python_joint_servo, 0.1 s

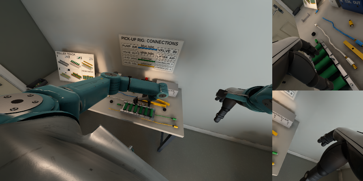R joints 70 31 -57 122 44 -108 68, 459 -114 347, 0 0 -100, 100 0 0, 96, tips 15 -12 123, 21 106 124, 4 106 125. L joints 64 23 -86 77 55 -112 163, 448 229 102, 0 0 -100, 31 -95 0, 80, tips 15 0 125, 21 -93 126, 4 -97 125. Torso joints 411. Base. Head 35 47. Camera 102 46 667, 56 39 -73, 57 -82 0
right.servo_j([1.222, 0.536, -0.999, 2.122, 0.760, -1.878, 1.185])
right.gripper.move(0.096)
right.move_thumb(0.015, -0.012, 0.123)
right.move_index(0.021, 0.106, 0.124)
right.move_middle(0.004, 0.106, 0.125)
left.servo_j([1.123, 0.407, -1.506, 1.349, 0.962, -1.956, 2.850])
left.gripper.move(0.080)
left.move_thumb(0.015, 0.000, 0.125)
left.move_index(0.021, -0.093, 0.126)
left.move_middle(0.004, -0.097, 0.125)
torso.move(0.411)
base.move(0.000, 0.000, 0.000)
head.move(0.613, 0.821)

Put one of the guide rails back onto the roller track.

left.servo_j([1.177, 0.385, -1.571, 1.330, 0.883, -1.875, 2.627])
left.gripper.move(0.063)
left.move_thumb(0.015, -0.009, 0.125)
left.move_index(0.021, -0.084, 0.126)
left.move_middle(0.004, -0.085, 0.125)
